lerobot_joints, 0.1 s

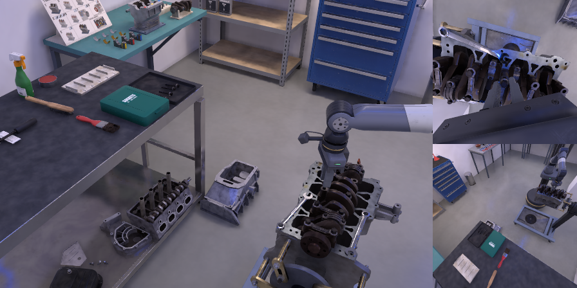R joints -16 54 41 0 84 167, 648 166 1033, 0 0 -100, 47 -88 0, 22. Torso joints 530. Base. Camera 535 1169 1864, 34 -73 -60, -90 -44 2
{"j1.pos": -15.7, "j2.pos": 54.4, "j3.pos": 41.4, "j4.pos": 0.0, "j5.pos": 84.2, "j6.pos": 167.4, "grip.pos": 20, "t1.pos": 530.0, "forward.pos": 0.0, "left.pos": 0.0, "turn_left.pos": 0.0}

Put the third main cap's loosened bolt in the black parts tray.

{"j1.pos": -15.7, "j2.pos": 54.5, "j3.pos": 41.6, "j4.pos": 0.0, "j5.pos": 83.9, "j6.pos": 167.4, "grip.pos": 20, "t1.pos": 530.0, "forward.pos": 0.0, "left.pos": 0.0, "turn_left.pos": 0.0}
